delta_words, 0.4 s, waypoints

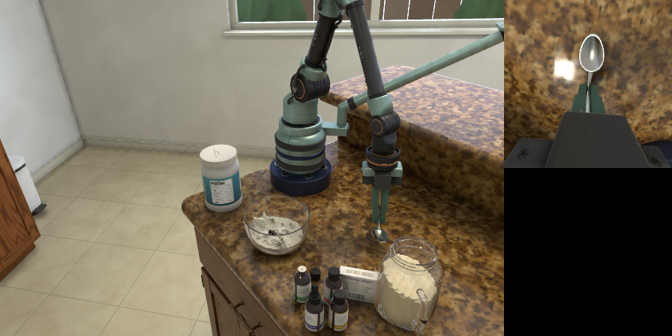R 257 595 755, 3 100 -5, -98 4 20, 5. Camera 640, -3 51 86, 100 6 0

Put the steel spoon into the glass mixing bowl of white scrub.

R left 66 up 72 near 3 tipaway 7 cw 3 tipleft 3 open 1
